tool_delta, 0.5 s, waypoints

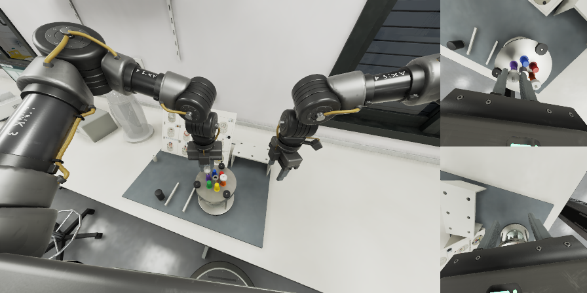R 203 442 312, 0 100 0, 19 0 -98, 60. L -49 454 328, 0 100 0, 100 0 0, 25. Base. Camera 682, 0 72 70, 100 0 0

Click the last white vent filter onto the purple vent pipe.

R500500500 L498501517500500500475 B500500500
